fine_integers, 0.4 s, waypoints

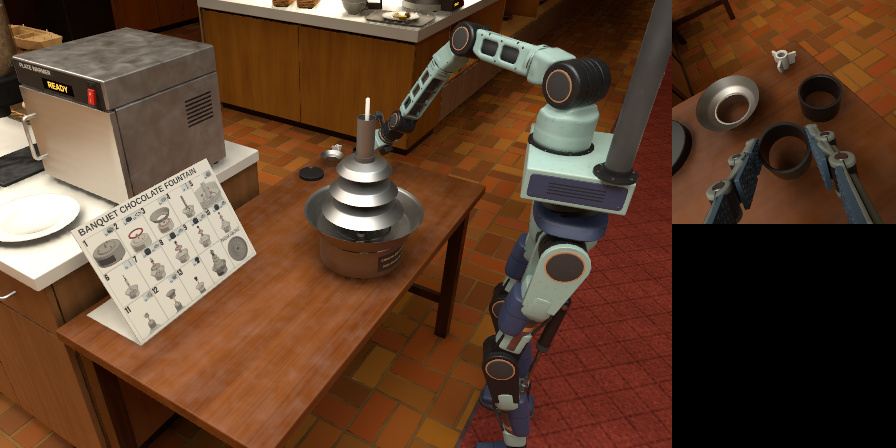R 647 -424 47, 59 -38 -71, -54 -84 0, 50. Base. Camera 151 1313 923, 27 -80 -54, -95 -33 1
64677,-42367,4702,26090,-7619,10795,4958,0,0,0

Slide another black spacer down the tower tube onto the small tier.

62709,-34527,18640,27500,-4620,11393,3840,5,0,0
